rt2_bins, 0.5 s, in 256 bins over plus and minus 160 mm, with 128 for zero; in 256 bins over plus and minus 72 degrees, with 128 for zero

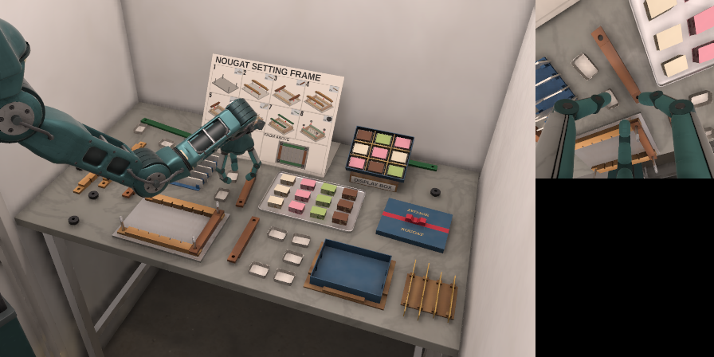R 594 -26 90, -1 0 -100, -54 -84 1, 47, tips 0 -32 153, 28 16 152, -28 16 152. Base. Camera -198 -873 1012, 57 53 -63, 68 -74 0

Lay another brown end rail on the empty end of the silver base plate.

0 154 135 109 128 127 129 173 128 128 128 128 128 128 128 128 128 128 128 128
